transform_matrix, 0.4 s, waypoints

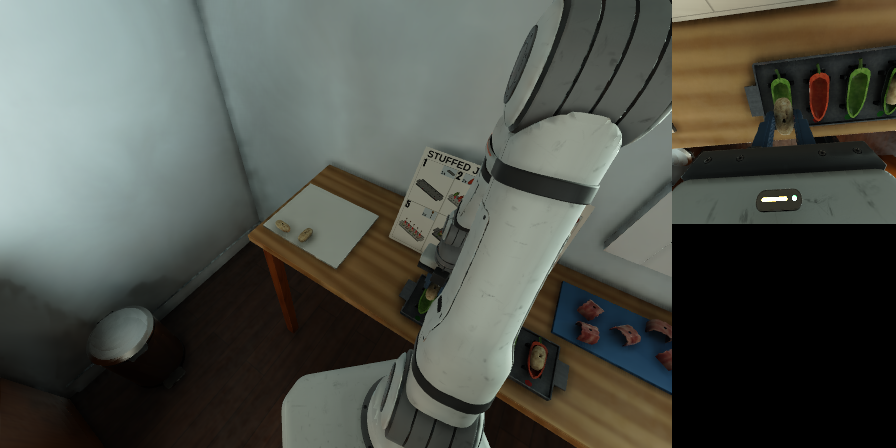R 328 -167 909, 1 1 -100, -71 -70 -1, 26. Base. Head -9 48. Camera 1 137 1568, 65 -11 -75, -16 -99 0
matrix: 0.703 -0.711 0.006 0.328 -0.711 -0.703 0.006 -0.167 0.000 -0.009 -1.000 0.909; gripper: 0.026
base: 0.000 0.000 0.000
head: -0.160 0.846

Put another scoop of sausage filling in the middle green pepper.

matrix: 0.703 -0.712 0.000 0.252 -0.712 -0.703 -0.003 -0.248 0.002 0.002 -1.000 0.906; gripper: 0.022
base: 0.000 0.000 -0.001
